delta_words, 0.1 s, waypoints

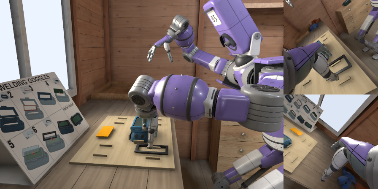R 103 61 1102, 0 100 0, -100 0 7, 96, tips 15 -12 123, 21 106 124, 4 106 125, -13 107 122. L 35 310 644, 0 100 0, -15 0 -99, 72, tips 15 -3 125, 24 -90 125, 6 -90 125, -10 -40 66. Camera 365, 0 23 97, 100 0 0

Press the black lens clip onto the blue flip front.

R down 1 L down 2 open 1t500500500i500499500m500500500r500500500
